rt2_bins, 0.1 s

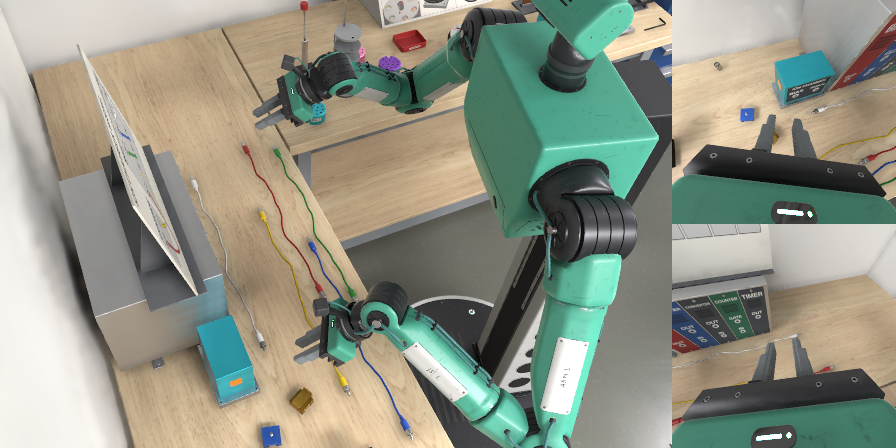R 554 -305 268, 82 -5 -58, 6 -98 17, 25. L 532 232 173, 68 -8 -73, -21 -97 -8, 25. Base. Camera 611 824 1327, -13 -60 -79, -99 17 4

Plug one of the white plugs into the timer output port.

0 129 135 125 128 130 137 197 128 128 128 128 128 128 197 128 128 128
